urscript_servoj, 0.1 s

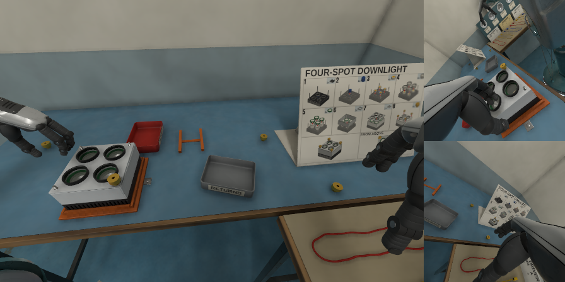R joints 119 28 -62 133 86 -115 99, 399 -93 251, 0 0 -100, 100 0 0, 96, tips 15 -12 123, 21 106 124, 4 106 125. L joints 92 122 -73 104 133 -81 -71, 287 523 143, 0 0 -100, -60 80 0, 45, tips 15 -17 125, 21 -77 125, 4 -77 125. Torso joints 179. Base. Camera 201 39 438, 67 35 -66, 46 -89 0
servoj([2.0802, 0.4949, -1.0824, 2.3221, 1.5075, -2.0137, 1.7287]) # right
rq_move(0) # right
set_thumb([0.015, -0.012, 0.123]) # right
set_index([0.021, 0.106, 0.124]) # right
set_middle([0.004, 0.106, 0.125]) # right
servoj([1.6077, 2.1294, -1.2791, 1.8207, 2.3192, -1.4190, -1.2338]) # left
rq_move(135) # left
set_thumb([0.015, -0.017, 0.125]) # left
set_index([0.021, -0.077, 0.125]) # left
set_middle([0.004, -0.077, 0.125]) # left
set_torso([0.179])
set_base([0.000, 0.000, 0.0000])

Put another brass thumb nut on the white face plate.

servoj([1.5954, 2.1384, -1.3126, 1.7278, 2.2998, -1.3596, -1.2012]) # left
set_thumb([0.016, -0.017, 0.125]) # left
set_base([0.000, 0.000, -0.0005])
